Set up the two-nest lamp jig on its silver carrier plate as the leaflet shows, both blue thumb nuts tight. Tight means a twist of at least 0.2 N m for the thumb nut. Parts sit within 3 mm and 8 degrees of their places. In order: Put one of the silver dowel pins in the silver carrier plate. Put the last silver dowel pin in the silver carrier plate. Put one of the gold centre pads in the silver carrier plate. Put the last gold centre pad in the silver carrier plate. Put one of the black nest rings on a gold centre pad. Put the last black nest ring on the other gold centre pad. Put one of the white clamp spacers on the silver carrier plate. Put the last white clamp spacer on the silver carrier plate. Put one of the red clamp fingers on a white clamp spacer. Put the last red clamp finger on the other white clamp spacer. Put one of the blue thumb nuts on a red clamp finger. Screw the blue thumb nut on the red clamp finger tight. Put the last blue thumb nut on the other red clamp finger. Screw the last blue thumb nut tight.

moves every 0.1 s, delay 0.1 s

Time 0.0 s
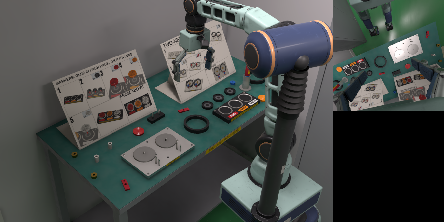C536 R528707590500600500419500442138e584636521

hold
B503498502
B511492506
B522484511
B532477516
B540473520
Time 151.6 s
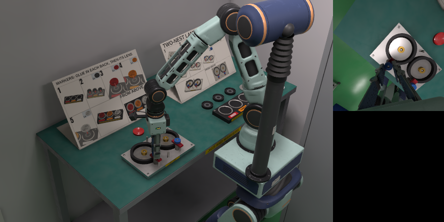C536 R492771553500600500481500598026e555642570

R500500500500548500500
R500500500500556500500
R500500500500558501500
R500500500500557501500
R500500500500559500500
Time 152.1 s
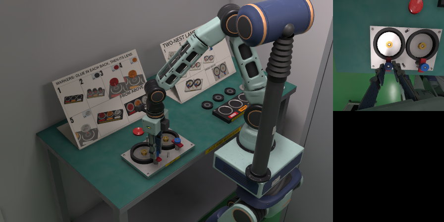C536 R492772553500600501567500575026e556642565

R500500500499558500500
R500500500499558501500
R501500500500558501500
R501500500500558500500
R501500500500558500500
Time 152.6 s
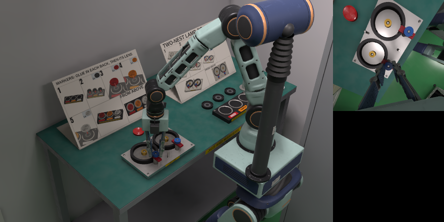C536 R492772553500600500596500473026e556641561

R501500500500558500500
R501500500500558500500
R501500500500558500500
R501501500500557500500
R501501500500557500500
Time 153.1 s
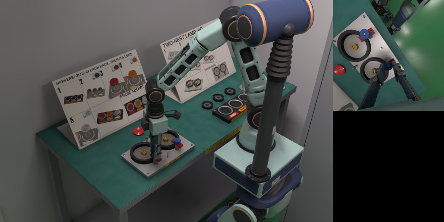C536 R492772553500600500519500402026e556641557

R501501499500558500500
R501501499500559500500
R501501499500558501500
R501501499500558500500
R501501499499558500500
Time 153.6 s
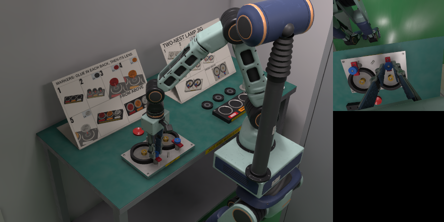C536 R492772553499600501421500438026e557641553

R501501499499559500500
R501501499500558500500e501501489
R501501499500558500500
R501501499500558500500
R501501499500559500500
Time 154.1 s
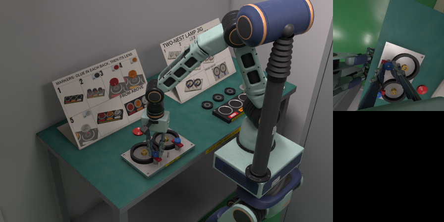C536 R492772553500600501410499543026e557641548

R501501499500558500500
R501501499500555500500
R501501499500542500500
R501501499500530500500
R501501499500524500500
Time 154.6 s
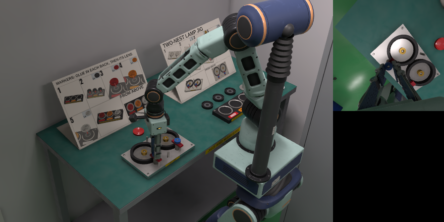C536 R492772553500600501481499598026e557642544

R501501499500522500500e500502488
R501502499500521500500e499504477
R501502499500512500500
R501502499500504500500
hold
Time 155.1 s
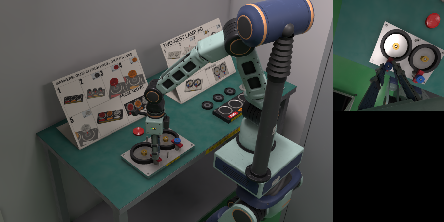C536 R492772553499600501515499599026e557643538

hold
R501501499500499499511
hold
R501501499500499500500
hold
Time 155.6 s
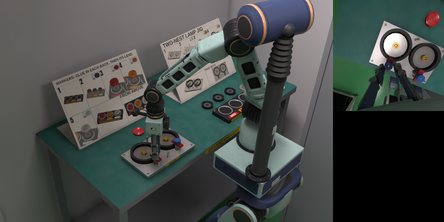C536 R492772553500600501515499599037e557643538

R500500500500494500500e500501496
R499500500500473500500e499501497
R499500500500452500500
R500500501500443500500
R500500501500442500500
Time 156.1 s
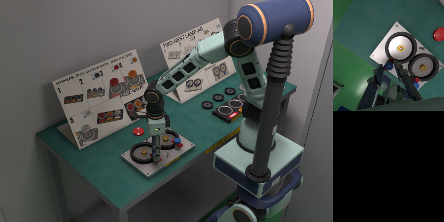C536 R492772553500600501465499594037e557642540

R500500500500443500500
R500500500500442500500
R500499500500442500500
R500499500500442500500
R500500500500441500500
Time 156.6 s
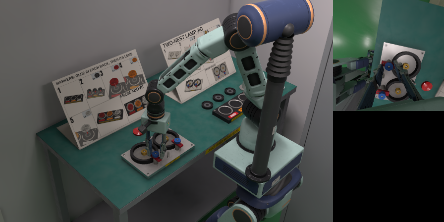C536 R492772553499600501401499511037e557641547

R500501500500442500500
R500500500500442500500
R500500500500442500500
R500500500500443500500
R500500500500442500500
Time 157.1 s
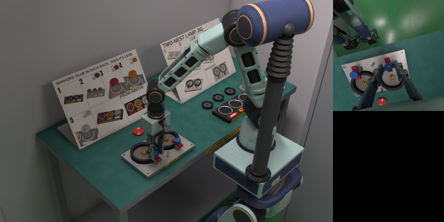C536 R492772553499600500445500416037e557641552

R500500500500441500500
R500500500501441500500
R499500500501442500500
R500500500500442499500
R500500500500443499500
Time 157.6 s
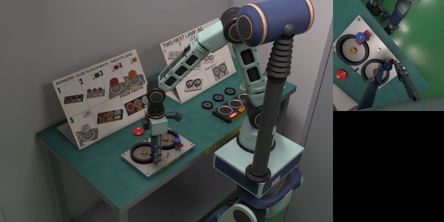C536 R492772553499600500551500414037e556641556

R500500500500442500500e500500504
R500500500500442500500
R500500500501443500500
R500500501501441500500
R500500500500442500500
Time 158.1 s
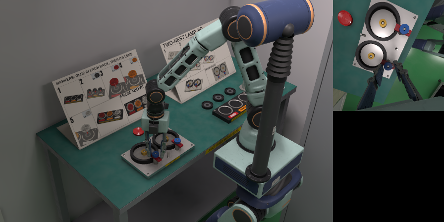C536 R492772553500600501600500506037e556641560

R500500500500442500500
R500500500500443500500
R500500500500442500500
R500500500500446500500
R500500500500459500500
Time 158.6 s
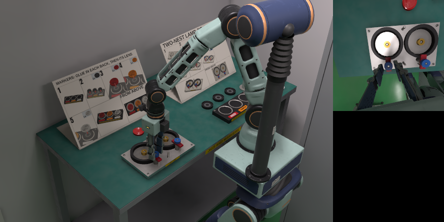C536 R492772553500600500540500592037e556642565

R500500500500473500500
R500500500500478500500e500500500
R500500501500479500500
R500500500500479500478e498503515
R500500500500485500500e498504520
